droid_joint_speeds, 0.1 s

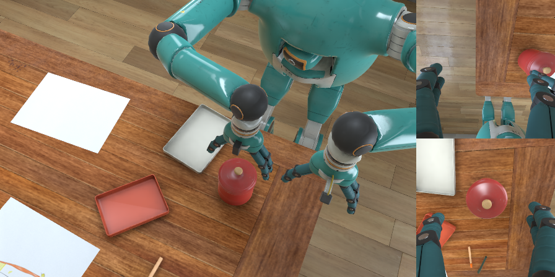R joints 122 43 -62 82 -85 105 158, 550 -42 172, 0 0 -100, 0 100 0, 126, tips 0 -75 146, 12 74 147, -12 74 147. L joints 134 58 -77 77 -74 103 -39, 580 151 235, 0 0 -100, 0 -100 0, 126, tips 0 75 145, 12 -74 147, -12 -74 147. Torso joints 333. Camera 1010 75 1042, -47 -21 -86, -42 91 1

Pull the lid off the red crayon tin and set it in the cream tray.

[0.23, 0.16, -0.50, 0.08, 0.28, -0.38, -0.01, 0.01, 0.000, 0.070, 0.000, 0.000, -0.059, 0.000, 0.000, -0.059, 0.000, 0.09, 0.01, -0.05, -0.02, 0.05, 0.01, -0.01, 0.00, 0.000, 0.000, 0.000, 0.000, 0.000, 0.000, 0.000, 0.000, 0.000, -0.022]
